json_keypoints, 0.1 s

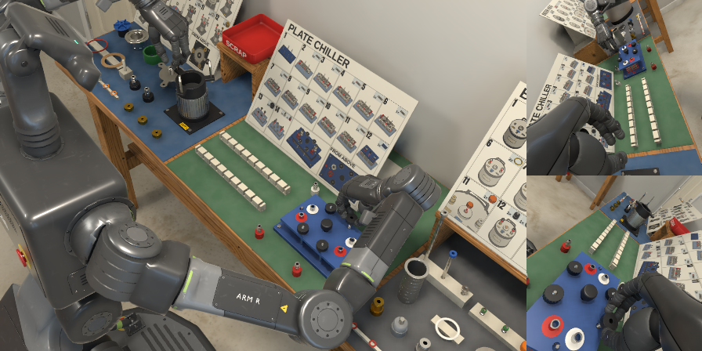R 523 -252 99, 1 6 -100, -5 100 6, 16, tips 14 31 124, 24 63 125, 6 62 125, -10 43 56, -22 42 51. L 403 265 264, 0 0 -100, -39 92 0, 14, tips 15 -32 124, 24 -61 126, 6 -61 125, -10 -40 66, -21 -39 59. Base. Camera -105 -747 1103, 41 53 -75, 79 -61 0
{"right": {"points": [522.6, -259.4, 219.1, 524.1, -270.2, 98.3, 522.4, -234.0, 100.5], "thumb": [14.4, 31.2, 124.0], "index": [24.0, 62.8, 125.2], "middle": [5.5, 62.1, 125.2], "ring": [-9.9, 43.0, 55.6], "little": [-21.8, 41.7, 50.9]}, "left": {"points": [403.0, 265.3, 383.7, 396.1, 280.6, 263.6, 409.3, 249.3, 263.7], "thumb": [14.7, -32.3, 124.2], "index": [24.2, -61.1, 125.6], "middle": [6.3, -61.4, 125.0], "ring": [-9.6, -39.8, 66.0], "little": [-21.0, -38.6, 59.2]}, "base": [0.0, 0.0, 0.000]}

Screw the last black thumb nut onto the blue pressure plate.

{"right": {"points": [522.6, -261.8, 218.3, 524.0, -261.8, 97.8, 523.0, -241.1, 99.6], "thumb": [15.1, 47.1, 119.1], "index": [22.4, 55.5, 123.6], "middle": [5.9, 52.6, 121.2], "ring": [-10.3, 42.5, 55.7], "little": [-21.4, 41.7, 50.9]}, "left": {"points": [402.6, 264.9, 383.9, 395.7, 280.2, 263.9, 408.9, 248.9, 264.0], "thumb": [14.7, -32.4, 124.2], "index": [24.1, -60.9, 125.5], "middle": [6.2, -60.8, 125.0], "ring": [-9.7, -39.8, 65.9], "little": [-20.8, -38.6, 59.2]}, "base": [0.2, 0.0, 0.000]}
